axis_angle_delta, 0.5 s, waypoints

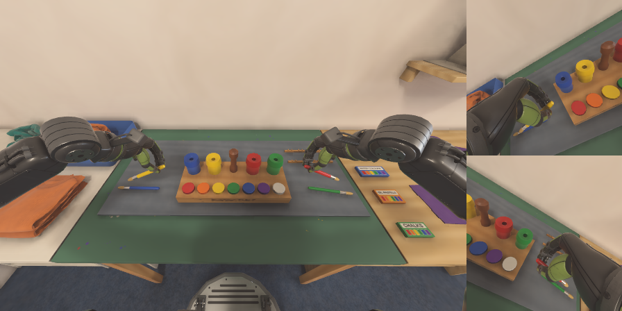R 416 -235 171, 0 18 -98, 100 0 0, 7, tips 14 35 124, 24 57 125, 7 58 126, -10 42 57, -22 42 51. L 419 233 164, -1 -18 -98, -100 0 1, 8, tips 15 -35 124, 23 -58 125, 6 -58 125, -10 -43 56, -22 -42 51. Base. Head 0 45. Camera 103 0 530, 71 0 -71, 0 -100 0

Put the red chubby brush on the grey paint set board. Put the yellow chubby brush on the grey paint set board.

right position: -2.0 -1.2 -9.0; rotation: -1.00 0.00 0.00 20.4; gripper: 0.0; thumb: 0.1 0.9 -0.3; index: -0.1 -0.5 -0.2; middle: 0.0 -0.4 -0.2; ring: 0.0 0.0 0.0; little: 0.0 0.0 0.0
left position: -2.1 1.3 -8.9; rotation: 1.00 -0.02 -0.02 20.5; gripper: 0.0; thumb: 0.0 -0.9 -0.3; index: -0.1 0.5 -0.1; middle: 0.0 0.4 -0.2; ring: -0.1 0.0 0.0; little: 0.0 0.0 0.0
base: 0.0 0.0 0.0
